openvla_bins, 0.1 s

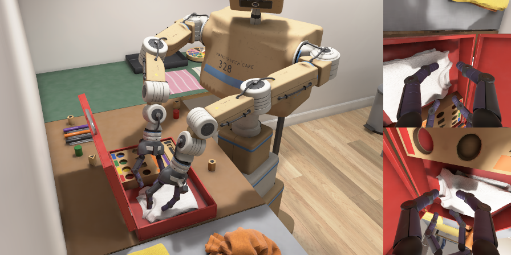R -146 187 1241, -10 99 11, 88 3 48, 34, tips 0 -25 146, 0 26 146. L -105 245 1152, -44 84 31, -80 -21 -56, 35, tips 0 27 146, 0 -25 147. Base. Camera 905, 1 -83 -55

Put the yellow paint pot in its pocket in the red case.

129 120 124 128 128 128 83 128 128 128 128 128 128 130 121 125 128 129 126 80 128 128 128 128 128 128 128 128 128
